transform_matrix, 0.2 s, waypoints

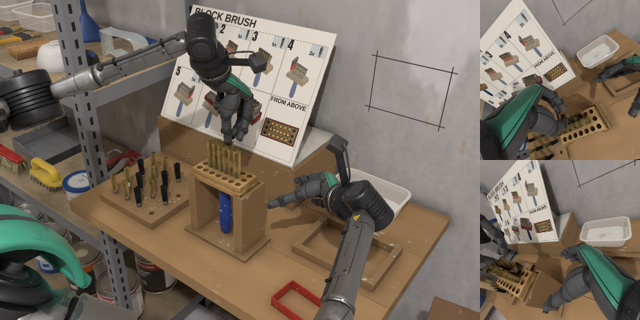R 615 -166 146, -19 86 -47, 98 13 -17, 96, tips 15 -12 123, 21 106 124, 4 106 125, -12 107 122, -28 104 102. L 604 -40 236, -19 -1 -98, -98 -11 19, 14, tips 15 -32 125, 24 -60 126, 7 -61 125, -10 -42 57, -22 -41 52. Base. Camera -27 -575 692, 66 54 -53, 63 -78 -1
right matrix: 0.089 0.977 -0.193 0.615 0.492 0.125 0.862 -0.166 0.866 -0.171 -0.469 0.146; gripper: 0.096; thumb: 0.015 -0.012 0.123; index: 0.021 0.106 0.124; middle: 0.004 0.106 0.125; ring: -0.012 0.107 0.122; little: -0.028 0.104 0.102
left matrix: 0.108 -0.976 -0.189 0.604 -0.994 -0.107 -0.014 -0.040 -0.007 0.189 -0.982 0.236; gripper: 0.014; thumb: 0.015 -0.032 0.125; index: 0.024 -0.060 0.126; middle: 0.007 -0.061 0.125; ring: -0.010 -0.042 0.057; little: -0.022 -0.041 0.052
base: 0.000 0.000 0.000

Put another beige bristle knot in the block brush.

right matrix: 0.089 0.977 -0.193 0.614 0.492 0.125 0.862 -0.165 0.866 -0.171 -0.469 0.146; ring: -0.013 0.107 0.122
left matrix: 0.107 -0.976 -0.188 0.604 -0.994 -0.107 -0.014 -0.039 -0.006 0.189 -0.982 0.236; thumb: 0.015 -0.032 0.124; index: 0.024 -0.059 0.126; ring: -0.010 -0.042 0.062; little: -0.022 -0.040 0.055
base: 0.000 0.001 0.000
